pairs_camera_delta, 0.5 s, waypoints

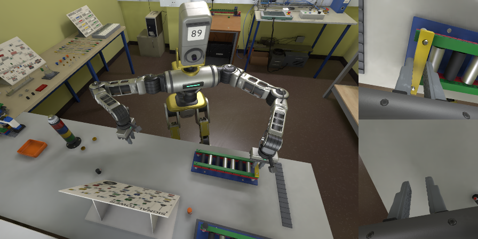R -260 109 907, 4 67 74, -24 73 -65, 24. L 392 234 844, 4 67 74, -97 -15 19, 17. Base. Camera 1665, -4 -67 -74

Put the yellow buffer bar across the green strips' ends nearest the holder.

R: rotation rx=+0.4 ry=-0.5 rz=-0.3 | L: position x=+0 y=+6 z=+7 rotation rx=+0.0 ry=+0.3 rz=+0.4 grip=-16 | base forward=+0 left=+0 turn_left=+0.0
